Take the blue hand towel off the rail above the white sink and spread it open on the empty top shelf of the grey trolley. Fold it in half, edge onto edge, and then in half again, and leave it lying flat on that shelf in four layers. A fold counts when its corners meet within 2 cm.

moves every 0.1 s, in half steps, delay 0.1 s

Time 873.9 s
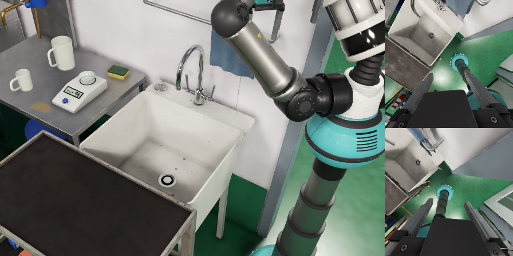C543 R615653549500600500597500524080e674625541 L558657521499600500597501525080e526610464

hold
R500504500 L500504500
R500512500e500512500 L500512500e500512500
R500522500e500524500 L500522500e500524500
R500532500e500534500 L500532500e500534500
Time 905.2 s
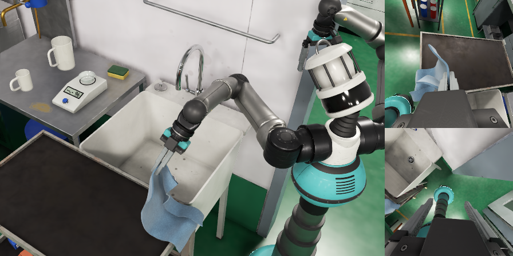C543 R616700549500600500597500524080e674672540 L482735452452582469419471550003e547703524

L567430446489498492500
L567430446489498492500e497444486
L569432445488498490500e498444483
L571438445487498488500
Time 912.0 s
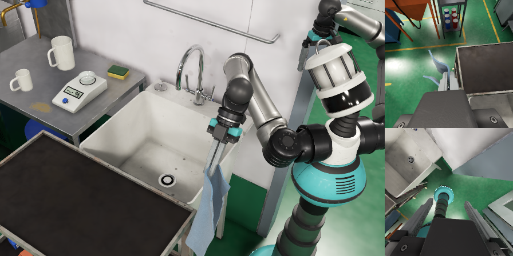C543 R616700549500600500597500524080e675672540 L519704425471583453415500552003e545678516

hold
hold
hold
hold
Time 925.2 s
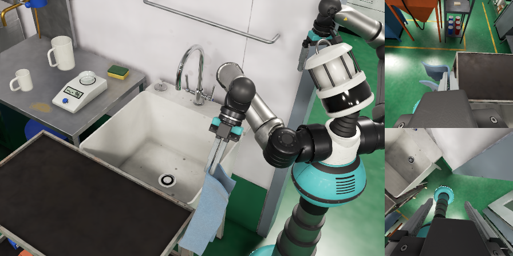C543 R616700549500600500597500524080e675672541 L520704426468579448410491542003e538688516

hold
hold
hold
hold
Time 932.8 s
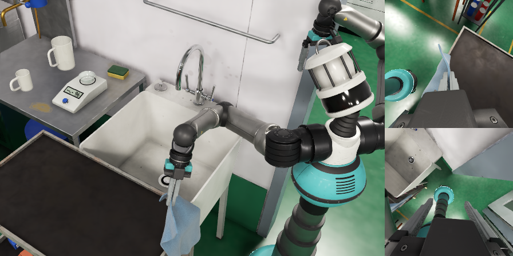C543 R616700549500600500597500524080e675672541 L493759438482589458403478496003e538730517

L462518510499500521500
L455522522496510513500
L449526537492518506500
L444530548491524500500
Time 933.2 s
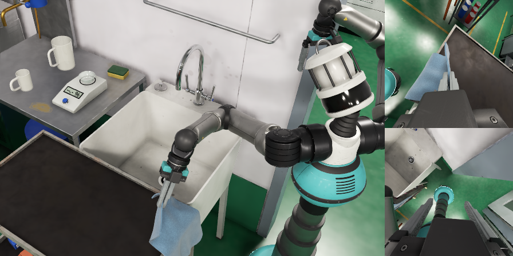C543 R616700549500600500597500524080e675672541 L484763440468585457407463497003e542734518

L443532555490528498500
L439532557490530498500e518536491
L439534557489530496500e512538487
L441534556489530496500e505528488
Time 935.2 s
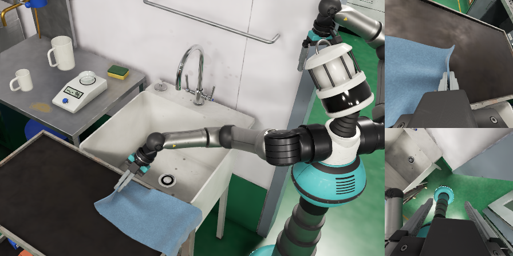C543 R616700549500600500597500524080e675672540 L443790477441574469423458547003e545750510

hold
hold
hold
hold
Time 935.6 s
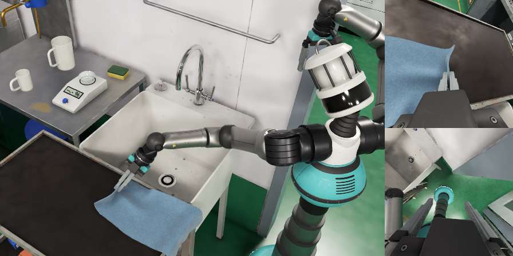C543 R616700549500600500597500524080e674672540 L443790477441574469423458547003e545750510

hold
hold
hold
hold
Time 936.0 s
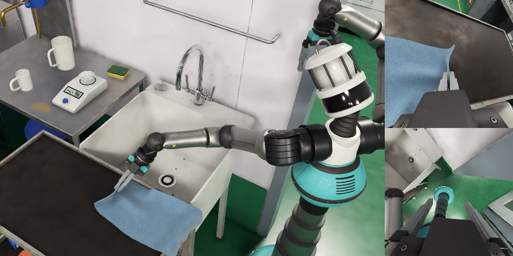C543 R616700549500600500597500524080e674672540 L443790477441574469423458547003e545750510

hold
hold
hold
hold
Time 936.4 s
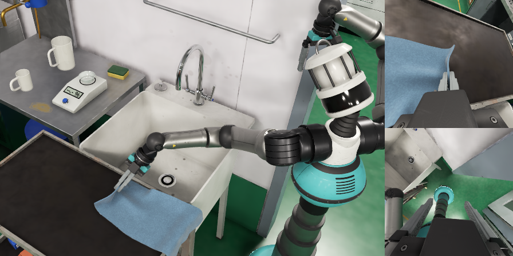C543 R616700549500600500597500524080e674672540 L443790477441574469423458547003e545750510

L501492502504500498500
L501484502505500497500
L500472500509498496500
L503462501513496494500
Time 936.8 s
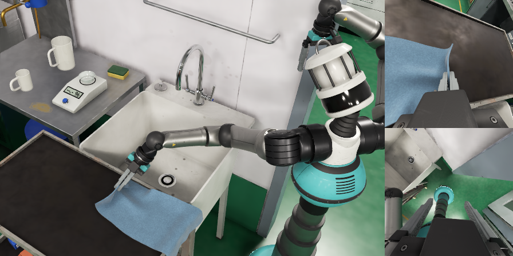C543 R616700549500600500597500524080e674672540 L443788477442575470422458546003e544749511

L503450501518496491500
L503446501519496488500
L499456503514496488500
L496472506507498487500
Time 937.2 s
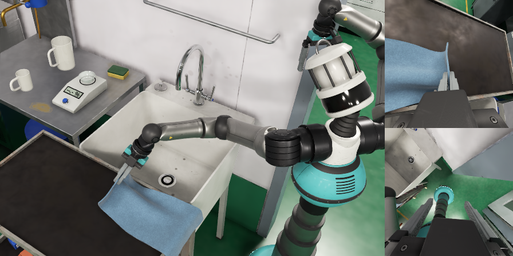C543 R616700549500600500597500524080e675672540 L444778477448582478418458539003e538740513

L494496510498498487500
L487516511492500488500
L484536513487504487500
L480548514482506487500
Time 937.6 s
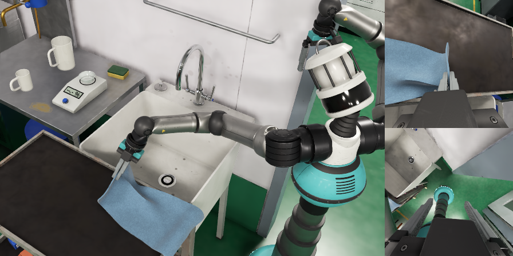C543 R616700549500600500597500524080e675672540 L442776479456587477414466538003e533735511

L478552513482510491500
L476552510485514496500
L477546507491516500500
L476538505494516501500
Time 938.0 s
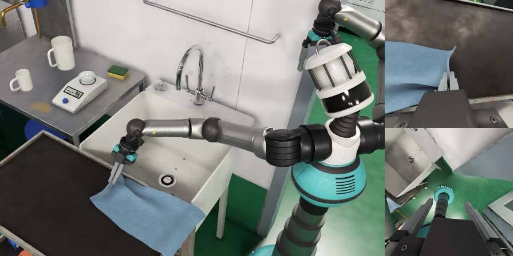C543 R616700549500600500597500524080e675672540 L438787481460586469415478548003e529739505

L482528504496512502500
L490518503498508501500
L494508501
L498502501500502500500
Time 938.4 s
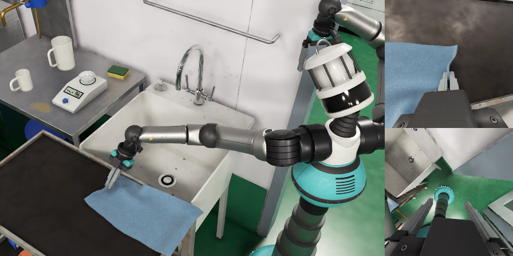C543 R616700549500600500597500524080e675672540 L434794482457585470420479556003e527742502

hold
hold
hold
L504494498501500502500
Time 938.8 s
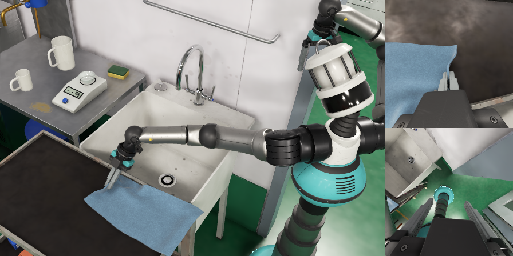C543 R616700549500600500597500524080e675672540 L434794482457585470420479556003e527742502

L511484495502500504500
L520470490504498504500
L529460486506496504500
L536448482507496505500
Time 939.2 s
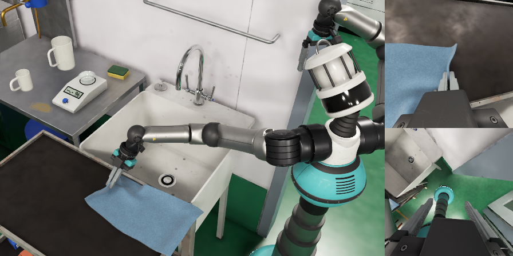C543 R615700549500600500597500524080e674672540 L436791481455585471420476555003e530742505

L539442480508496507500e531484536
L542438477508496507500
L544440476507496505500
L546442475507498505500
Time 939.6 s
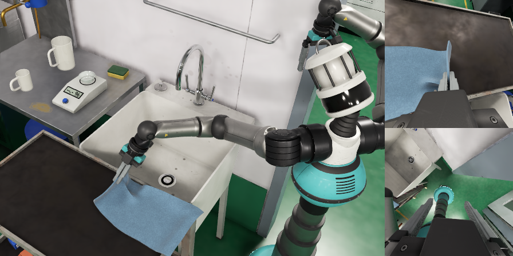C543 R616700549500600500597500524080e674671541 L445778477452584476420469551003e537739512

L546444475506498504500
L547446472504498503500
L547446472502500504500
L548446471
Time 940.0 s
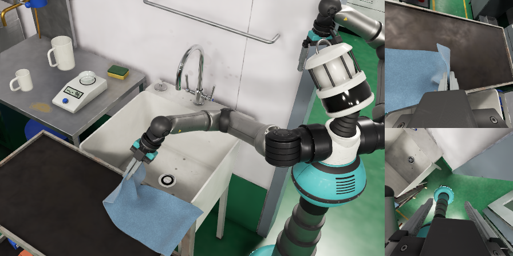C543 R616700549500600500597500524080e674672541 L455765471449583479421464549003e541736517

L548444471503500501500
L548446471504500503500
L547448472
L542452477501500502500
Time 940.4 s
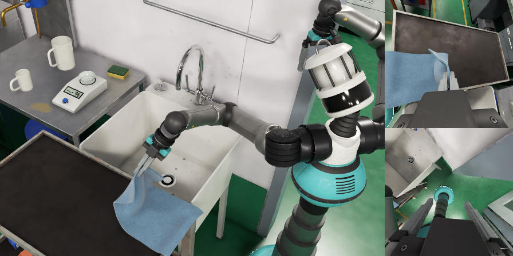C543 R615700549500600500597500524080e674672541 L466753465447583481422461548003e542731519

L536460478503500501500
L525472483503500501500
L515482490
L507490496
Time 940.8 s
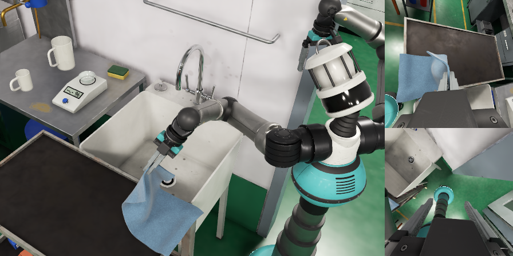C543 R616700548500600500597500524080e675672541 L474745460446582482422460548003e541726520

hold
hold
hold
hold
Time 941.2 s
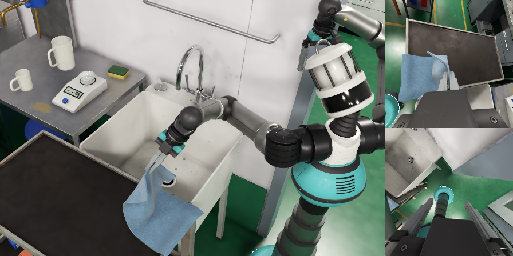C543 R615700549500600500597500524080e675672541 L475743460446582482422460548003e541725520

hold
L500500500501500502500
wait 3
L500500500
hold
hold
L496504502
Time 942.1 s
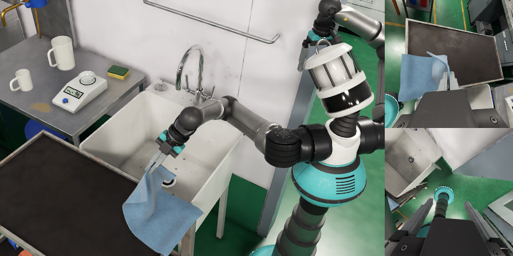C543 R616700549500600500597500524080e675672541 L475743460446582482422459548003e541725520

L491510504
L483520511
L472530516
L463540521
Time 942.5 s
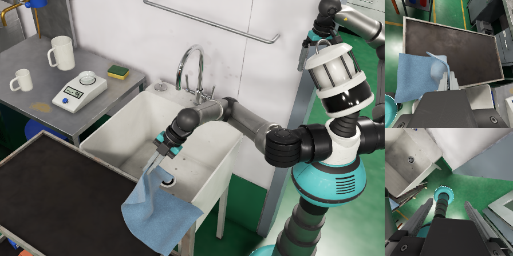C543 R616700549500600500597500524080e675672541 L472747461446582482422459548003e541727520

L458546523
L455550527500500500500
L455552527
L456552524497498499500
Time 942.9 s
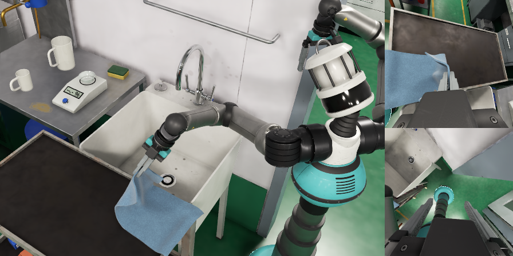C543 R616700549500600500597500524080e675672541 L462757467446582482422460548003e542731519

L456552524496498497500
L456552524494500496500
L456552524493500495500
L458552523493498495500
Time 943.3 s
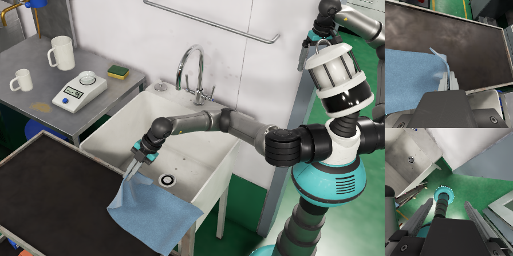C543 R616700549500600500597500524080e675672541 L453769472449583478420464549003e541736516

L458552523490498494500
L458552523490500494500
L460552522493500495500
L461550520496498500500
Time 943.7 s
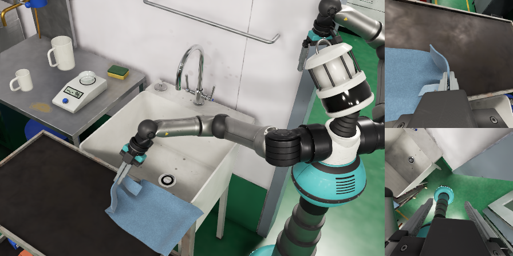C543 R616700549500600500597500524080e675672541 L443781477453584471418472550003e537739512

L462546517497498504500
L466542512499500507500
L473534509501500511500
L480526505503500510500
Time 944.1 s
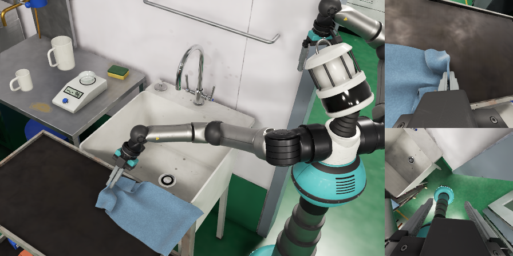C543 R615700549500600500597500524080e675672541 L435791480451581469419470550003e532743506

L487516504503500505500
L492508502502500504500
L496504502
hold
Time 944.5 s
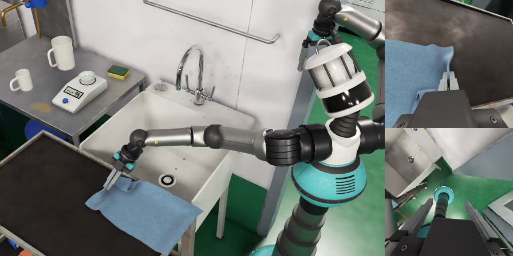C543 R616700549500600500597500524080e675672541 L432794481447580470420465549003e531745504

L500500500
L500500500
hold
L503500501498498501500
L510498497496498500500
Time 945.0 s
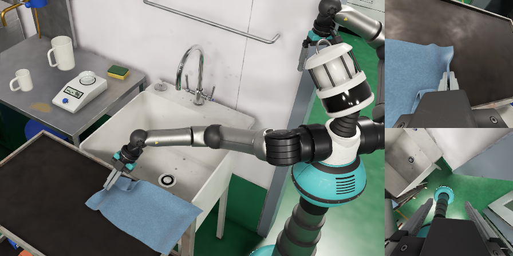C543 R616700549500600500597500524080e675672541 L433794481447580470420465549003e531745504

L520494495494498501500
L534490492490496503500
L548486489486494503500
L558482487481494503500
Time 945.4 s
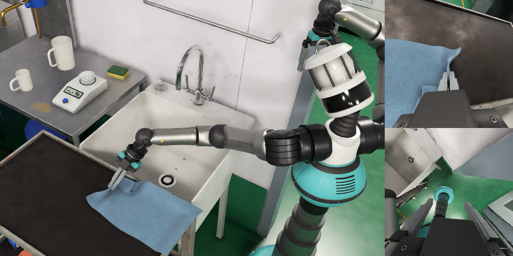C543 R615700549500600500597500524080e675672541 L438792480447577464419467549003e536747507

L564480486479492504500
L564480486481492503500
L559480484485496501500
L544478485490502498500
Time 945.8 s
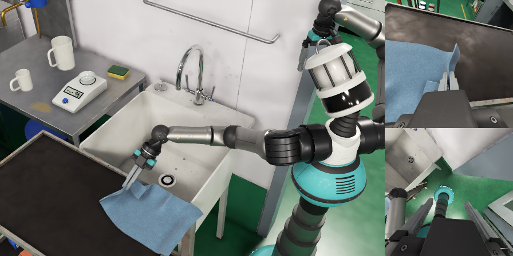C543 R616700549500600500597500524080e674672541 L452788477447570452418472550003e549752511

L528480484497508495500
L510482484508514489500
L498484487513518487500
L487486491516518487500
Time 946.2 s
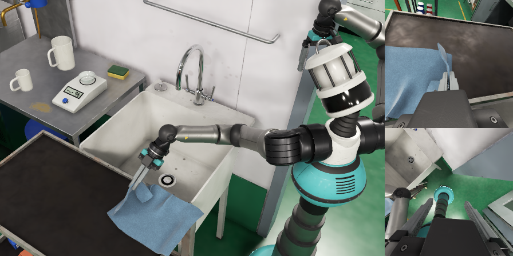C543 R616700549500600500597500524080e674672541 L457783474447573457421475555003e554752514

L478494496515516490500
L470504502510508493500
L460516509505500497500
L451526518504494503500
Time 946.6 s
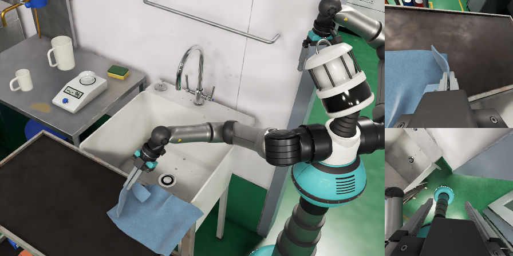C543 R616700548500600500597500524080e675672541 L452783473449580469424475560003e546747513

L445532521503490505500
L444534521503488505500
L446534522501490506500
L452530520500490504500
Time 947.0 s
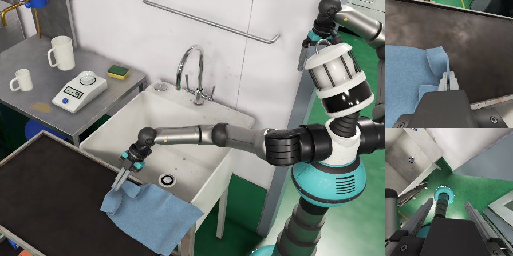C543 R616700549500600500597500524080e675672541 L440790478449579466420471553003e538747508

L461524515502492504500
L472516512502494504500
L484510508
L491506504
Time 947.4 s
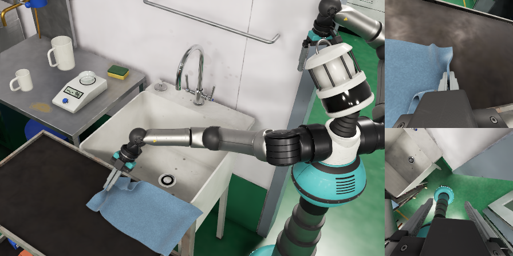C543 R616700548500600500597500524080e675672541 L432795481449578463418469548003e530745502

hold
hold
hold
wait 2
L501500502500500500514
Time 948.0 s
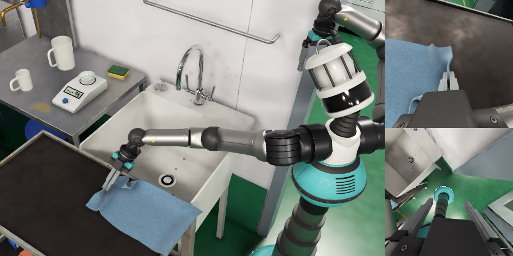C543 R616700549500600500597500524080e675672541 L431795481449578464418469548003e529745501

L499500503501500502510
L496496502502500504500
L495492503502502504508
L490486507505502506500
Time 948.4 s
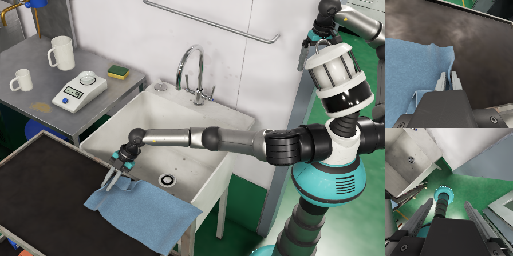C543 R616700549500600500597500524080e675672541 L431795482448577464419467548013e530745502

L486480512509502509510
L487470513511502508500
L490460516511502508504
L501450515511504508500
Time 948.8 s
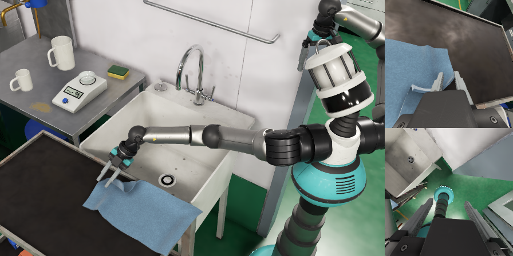C543 R615700549500600500597500524080e675672541 L428789484443576470422460547030e530744503

L512444510509504504504e516476532
L516444505508502503500
L519452502505502502500
L515464499503502501500
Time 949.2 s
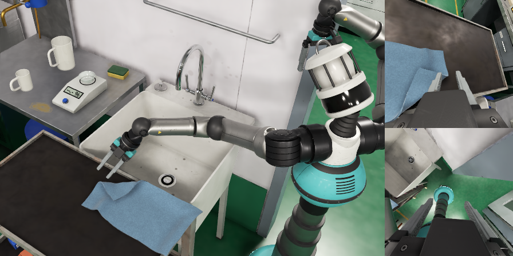C543 R616700549500600500597500524080e674672540 L431777486439576477424454546035e533739509

L511476499
L504488500502500499500
L501498502502500499504
L500502500500500500500
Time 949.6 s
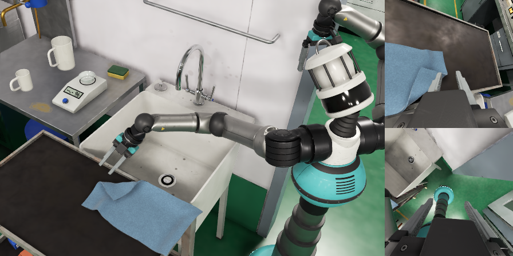C543 R616700549500600500597500524080e674672540 L433773486439577479425453546035e535737512

hold
L500500500500500500497
hold
hold
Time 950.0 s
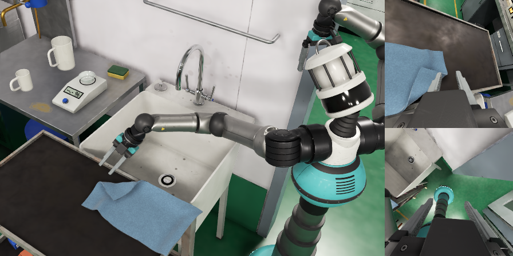C543 R616700549500600500597500524080e674672540 L433773486439577479425453546036e535737512

L502504490503498501500
L505510479510496502490
L508520467517494503500
L511528454521492503489
